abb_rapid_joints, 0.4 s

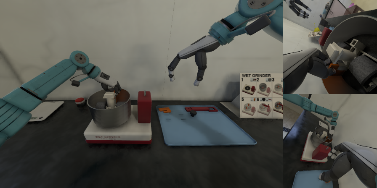R joints 127 42 -76 89 112 -83 -2, 511 -151 333, 0 0 -100, 54 84 0, 64, tips 15 7 125, 21 86 125, 5 86 125. L joints 100 30 -63 62 100 -79 -66, 655 157 192, 33 -2 -94, 2 100 -1, 2, tips 16 -39 124, 22 -56 125, 5 -57 125. Torso joints 224. Base. Head 0 29. Camera 194 0 453, 87 0 -49, 0 -100 0
T_ROB_R: MoveAbsJ [126.7,42.4,-76.0,89.0,112.2,-83.0,-2.4], vmax, fine, tool0;
T_ROB_R: g_MoveTo 64.3;
T_ROB_R: Set_thumb [14.9,6.8,124.8];
T_ROB_R: Set_index [20.8,86.0,125.4];
T_ROB_R: Set_middle [4.6,86.2,125.0];
T_ROB_L: MoveAbsJ [100.4,29.6,-62.7,62.0,100.5,-78.9,-65.5], vmax, fine, tool0;
T_ROB_L: g_MoveTo 2.1;
T_ROB_L: Set_thumb [16.3,-39.4,124.1];
T_ROB_L: Set_index [21.9,-56.3,125.1];
T_ROB_L: Set_middle [4.8,-56.8,125.1];
Set_torso [223.6];
Set_base [0.0,0.0,0.0];
Set_head [0.1,29.4];

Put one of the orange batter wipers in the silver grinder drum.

T_ROB_R: g_MoveTo 56.6;
T_ROB_R: Set_thumb [14.9,11.0,124.8];
T_ROB_R: Set_index [20.8,82.0,125.4];
T_ROB_R: Set_middle [4.6,82.2,125.0];
T_ROB_L: MoveAbsJ [100.3,29.8,-62.6,62.3,100.4,-79.0,-65.4], vmax, fine, tool0;
T_ROB_L: g_MoveTo 4.7;
T_ROB_L: Set_thumb [16.2,-38.2,124.1];
T_ROB_L: Set_index [21.6,-57.3,125.1];
T_ROB_L: Set_middle [4.7,-58.9,125.2];
Set_base [0.0,0.1,0.0];
